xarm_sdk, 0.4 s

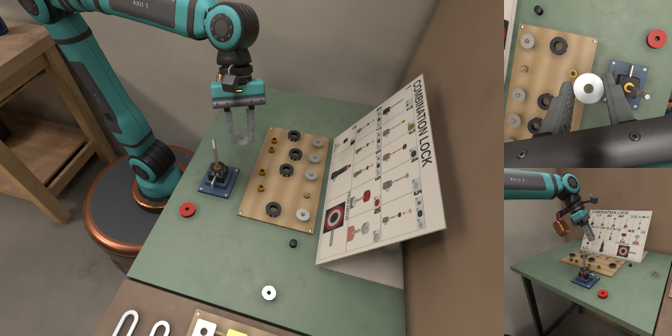R 411 -297 191, 3 -42 -91, -100 -8 0, 33. Camera 406 -769 655, 4 63 -78, 100 -6 0
arm.set_servo_cartesian([411.3, -296.9, 191.3, 180.0, -24.8, -85.7])
arm.set_gripper_position(255)

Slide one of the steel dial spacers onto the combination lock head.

arm.set_servo_cartesian([346.3, -276.2, 188.3, 179.7, -24.7, -85.7])
arm.set_gripper_position(209)
